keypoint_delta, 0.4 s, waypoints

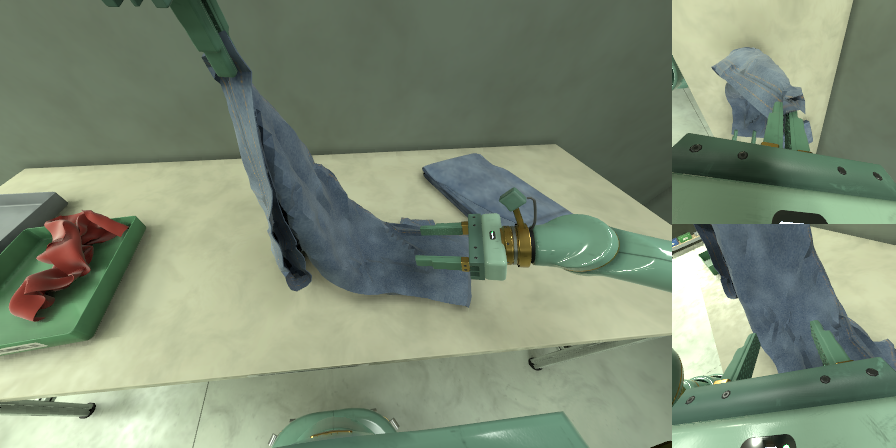R 172 351 255, -85 43 32, 35 0 94, 66. L -115 60 282, 7 91 41, 16 -42 90, 5. Base. Head -6 49. Camera 1312, 0 75 66, 100 0 0

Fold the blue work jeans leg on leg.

R500499501 L499496499501498504500502497 B500500500
